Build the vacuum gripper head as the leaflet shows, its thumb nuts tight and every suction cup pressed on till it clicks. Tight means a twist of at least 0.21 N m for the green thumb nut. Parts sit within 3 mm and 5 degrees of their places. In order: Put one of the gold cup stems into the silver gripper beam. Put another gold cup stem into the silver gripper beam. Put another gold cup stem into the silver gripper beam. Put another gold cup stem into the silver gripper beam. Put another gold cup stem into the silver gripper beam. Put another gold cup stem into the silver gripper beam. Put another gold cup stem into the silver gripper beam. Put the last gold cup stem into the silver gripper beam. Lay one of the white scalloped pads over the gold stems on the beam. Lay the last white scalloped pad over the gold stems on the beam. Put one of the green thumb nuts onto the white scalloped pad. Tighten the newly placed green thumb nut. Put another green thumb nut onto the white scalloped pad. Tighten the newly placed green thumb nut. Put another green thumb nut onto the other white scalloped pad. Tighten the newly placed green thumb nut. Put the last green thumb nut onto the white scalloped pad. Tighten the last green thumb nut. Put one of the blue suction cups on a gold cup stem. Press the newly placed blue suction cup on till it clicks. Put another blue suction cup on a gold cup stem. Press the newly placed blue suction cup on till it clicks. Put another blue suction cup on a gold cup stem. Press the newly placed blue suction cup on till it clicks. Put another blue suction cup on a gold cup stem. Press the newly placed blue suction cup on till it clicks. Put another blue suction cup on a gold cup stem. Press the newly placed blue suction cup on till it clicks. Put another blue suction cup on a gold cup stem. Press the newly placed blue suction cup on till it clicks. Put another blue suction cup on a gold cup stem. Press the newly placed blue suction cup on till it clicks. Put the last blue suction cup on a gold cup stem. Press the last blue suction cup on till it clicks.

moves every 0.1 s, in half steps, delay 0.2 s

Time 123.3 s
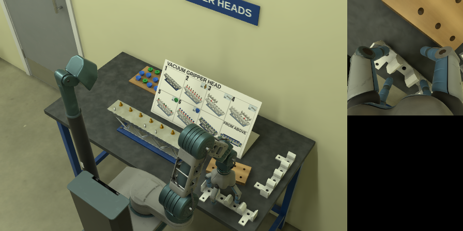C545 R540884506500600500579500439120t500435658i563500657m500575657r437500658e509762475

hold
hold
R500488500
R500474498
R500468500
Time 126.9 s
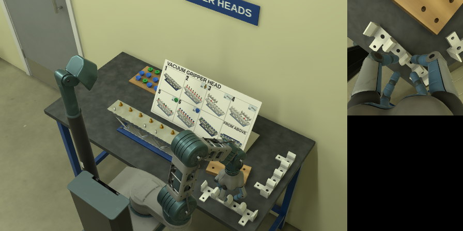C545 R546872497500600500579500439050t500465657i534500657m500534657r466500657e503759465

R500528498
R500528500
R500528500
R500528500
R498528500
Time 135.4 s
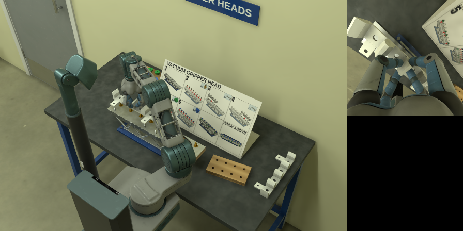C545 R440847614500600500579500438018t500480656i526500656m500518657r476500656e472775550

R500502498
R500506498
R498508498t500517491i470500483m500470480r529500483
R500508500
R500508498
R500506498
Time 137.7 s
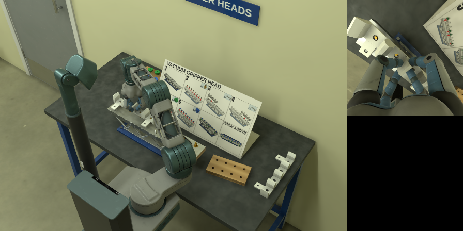C545 R440853613500600500579500438018t500480656i526500656m500518657r476500656e472776550

hold
R500502500
R500506500
R500508500
R500508498
R500508498
R500508500
R500508500
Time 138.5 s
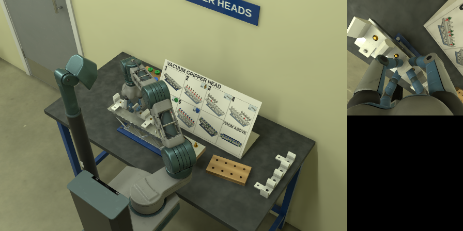C545 R440854613500600500579500438018t500480656i526500656m500518657r476500656e472776550

R500508500
R500504498
hold
hold
R500500500t500513494i476500488m501476486r523500488
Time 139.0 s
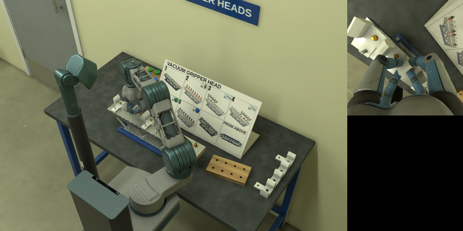C545 R440857613500600500579500438018t500480656i526500656m500518657r476500656e472777551

Rt500504498i492500497m500492496r508500497
Rt500499500i501500500m500501500r499500500
Rt500497500i503500500m500503500r497500500
Rt500495500i505500500m500505500r495500500
Rt500488500i510500500m500515500r490500500
hold
Rt500493501i503500501r496500501
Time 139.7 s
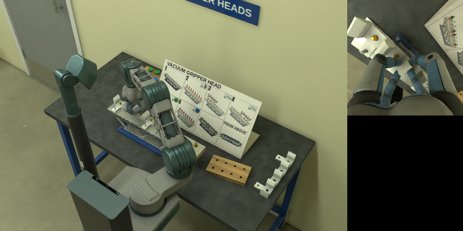C545 R440857613500600500579500438027t500476657i531500657m500522657r472500657e472777551

Rt500495501i498500500m500510501
Rt500495502m500510502
Rt500494502m500511503
Rm500511503
Rt500493503m500512504
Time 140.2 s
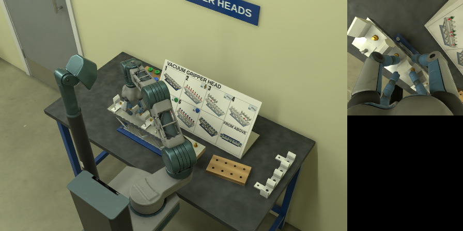C545 R440856614500600500579500438041t500469656i535500657m500529655r466500658e472777551

hold
Rm500509503
R498500500t500493502m500500501
R496486501m500495499
R496472501m500494499
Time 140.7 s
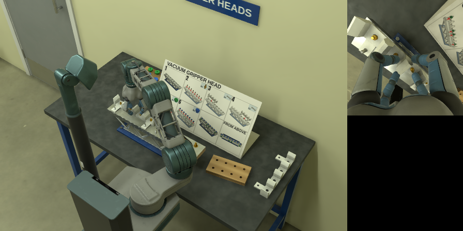C545 R440856613500600500579500438053t500468657i534500657m500540659r466500658e472777550

R498462502t500498500m500495499e501498496
R504456499500502500500t500503499
R516448493500508500500t500505499
R532450482500512500500t500504499
R560470465500520500500
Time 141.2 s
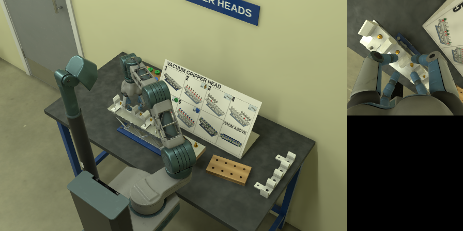C545 R440848613500600500578500438051t500464658i534500657m500534658r466500658e472776549

R581490450500524500500t500498500i502500501m500502500r498500500
R591498442500524500500t500498500
R591500440498524500500
R591502442498526500500i501500500
R590502444498526500500
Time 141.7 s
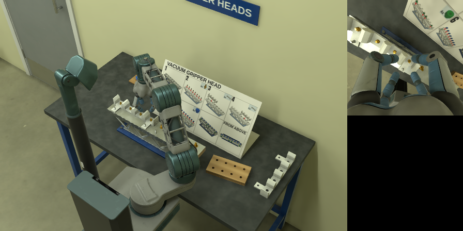C545 R458842602500600501565501424052t500465658i536500658m500535658r465500658e483769537

R591500442498524500500
R591498442500524500500
R591500442500524500500
R591500442498526500500
R588500444498526500500
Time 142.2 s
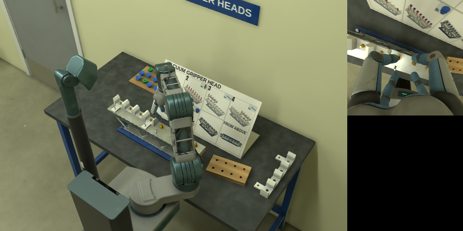C545 R482842587500600501546501411052t500464658i536500658m500536658r464500658e495763519

R588498444498524500500
R588498444498524500500
R588500444498524500500
R590500444500526500500
R592500444500526498500
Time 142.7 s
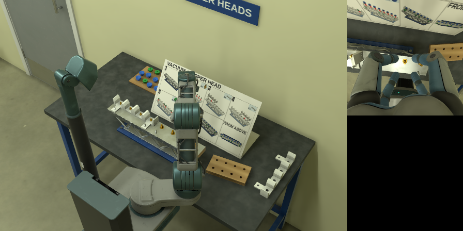C545 R505842572500600500525500403052t500464658i536500658m500536658r464500658e502760503

R592502446500524498500
R593504449498524500500
R595504453498526500500
R595506459500526500500e525510487
R597508464500524498500
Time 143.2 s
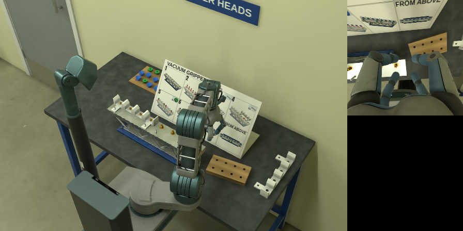C545 R530843558499600500502500400052t500464658i536500658m500536658r464500658e506759493

R599512464500524498500
R600512468500526498500
R600514468500526500500
R600512466500526500500
R600512466500526498500
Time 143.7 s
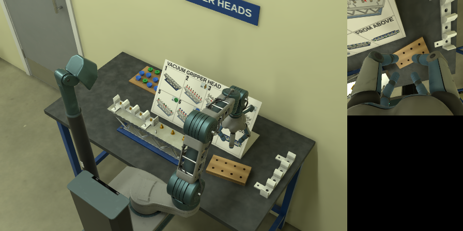C545 R555845549500600500479500402052t500464658i536500658m500536658r464500658e513762492

R600512466498526498500
R599512464498524498500e552528506
R598514466500524498500
R598514466500526498500
R597512470500526498500
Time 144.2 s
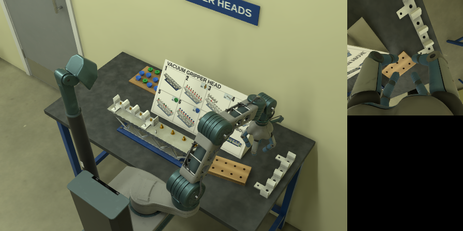C545 R582849539499600499457499409052t500464658i536500658m500536658r464500658e526767494

R591518473500524498500
R572528475500520498500
R550540483500514498500
R528550493
R513556496
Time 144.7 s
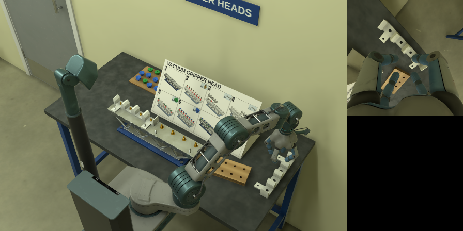C545 R604854531499600500439499420052t500464658i536500658m500536658r464500658e541776497

R506558499e512522500
R502556500e510522502
R500550502e507518503
R500536502
R500518500
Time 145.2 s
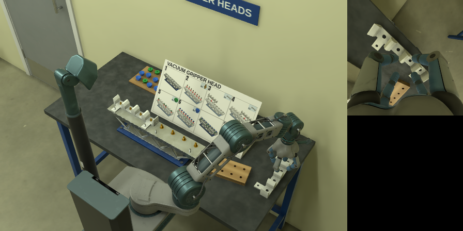C545 R607869530500600500438500421052t500464658i536500658m500536658r464500658e546783498

hold
hold
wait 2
R498510502
R498522502
R498528502
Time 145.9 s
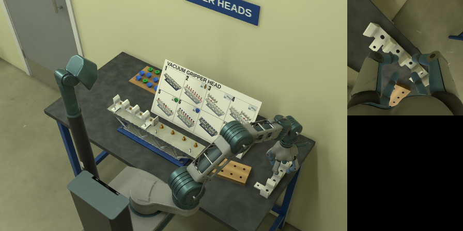C545 R607872531500600500438500421052t500464658i536500658m500536658r464500658e547784498

R498528502
R498528502
R498528502
R500528500
R500526500
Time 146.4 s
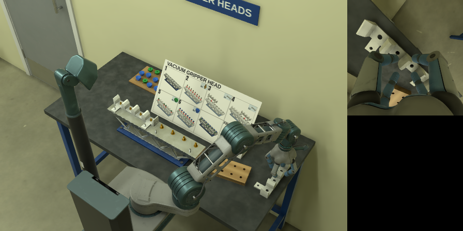C545 R606879531500600500438500421052t500464658i536500658m500536658r464500658e548786499

R500516500
hold
hold
hold
hold
hold
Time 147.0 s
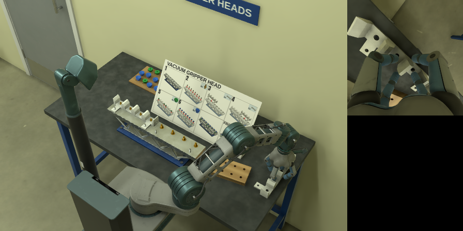C545 R606884531500600500438500421052t500464658i536500658m500536658r464500658e549788500

R502500500
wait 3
Rt500506500i495500500m500494500r506500500
hold
Rt500506500i495500500m500494500
Rt500506500i495500500m500494500r506500500
Rt500506500i495500500m500494500r506500500
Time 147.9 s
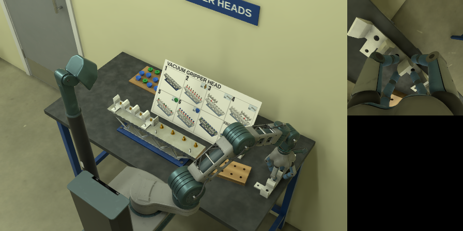C545 R607884531500600500438500421044t500469658i533500658m500532658r468500658e549788500

Rt500506500i495500500m500494500r506500500
Rt500506500i495500500m500494500r506500500
Rt500506500i499500500m500494500r501500500
Rt500506499m500494499r500500499
Rt500501500m500494500
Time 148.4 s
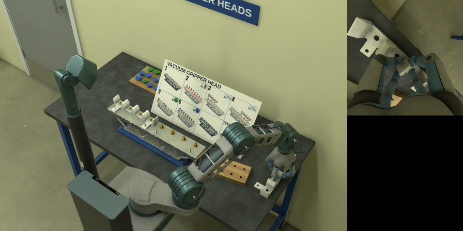C545 R607884531500600500438500421028t500477658i528500658m500524658r474500658e549788500

Rt500505498i491500497m500493497r510500497
Rt500513493i478500490m500481490r523500490
Rt500521488i468500483m500471481r533500482
Rt500522487i466500480m500468479r535500480
Rr534500480
R500498500m500469480
R500492500
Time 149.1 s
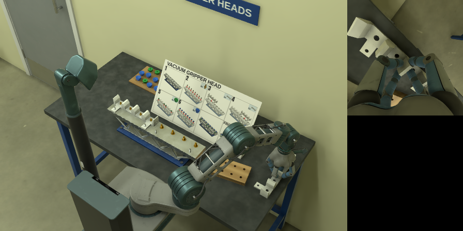C545 R607884531500600500438500421018t500481657i526500657m500519657r476500658e549788500

R500484500i467500481
R500478500
R498476500
R498466500
R496452499
R496434497
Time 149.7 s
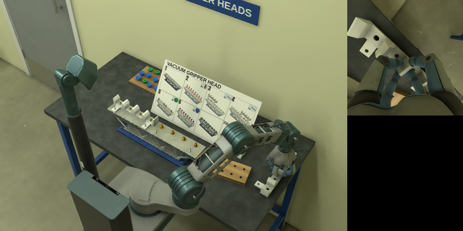C545 R607881531500600500438500421018t500481657i526500657m500519657r476500658e548787500

R497424495e484478487
R497418495
R495418495
R490420498
R482424499
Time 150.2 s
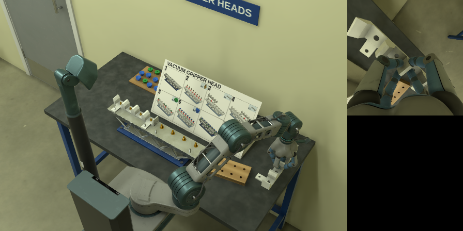C545 R606864530500600500438500421018t500482657i526500657m500519657r476500658e544781497

R472438499500490500500
R463454501500478502500
R456470504500468502500
R451480503500464500500
R446486504500462500500
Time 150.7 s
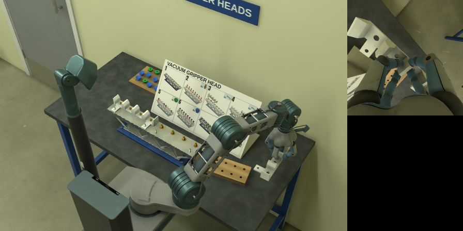C545 R600847530500600500444500417018t500482657i526500657m500519657r476500658e538773495

R442488507500464500500
R441492509500464502500
R440492507500462502500e465486479
R440490505500462500500
R440490505500464500500
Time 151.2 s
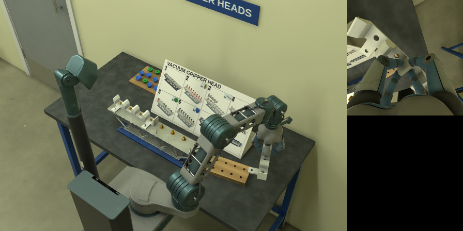C545 R586844532500600500475500403018t500482657i526500657m500519657r476500658e527767490

R440492507500464502500
R439494509500462502500
R439494509500462502500
R439492509500464500500
R441492511500464500500
